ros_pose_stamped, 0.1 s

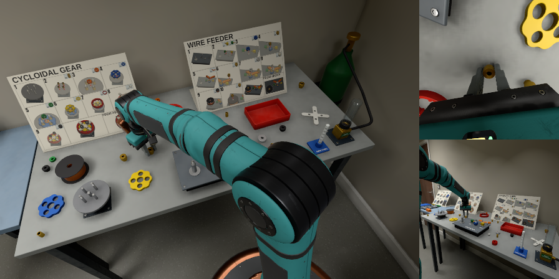R 620 326 19, 0 0 -100, -64 77 0, 24. Camera 16 186 734, 64 -10 -76, -22 -97 -6
pose: {position: {x: 0.6204, y: 0.3262, z: 0.0194}, orientation: {x: 0.338, y: -0.941, z: 0.002, w: 0.000}}
gripper: {position: 0.0237}

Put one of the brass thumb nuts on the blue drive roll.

pose: {position: {x: 0.6197, y: 0.3233, z: 0.0317}, orientation: {x: 0.347, y: -0.938, z: -0.002, w: -0.001}}
gripper: {position: 0.0000}
